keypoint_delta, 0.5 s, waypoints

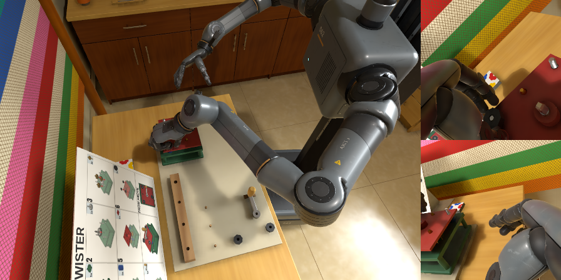R -50 712 729, 13 60 -79, -99 3 -14, 96, tips 17 -13 122, 29 106 123, 6 107 125, -18 107 121. L -123 712 449, 0 100 0, 100 0 5, 33, tips 17 -22 124, 26 -71 125, 6 -71 125, -13 -40 66. Base. Camera 827, 2 84 55, 100 -2 0

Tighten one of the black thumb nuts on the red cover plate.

R500500500t500500500 L500500500485501498516501500t500495500i499510500m500509500r500500500 B500500500
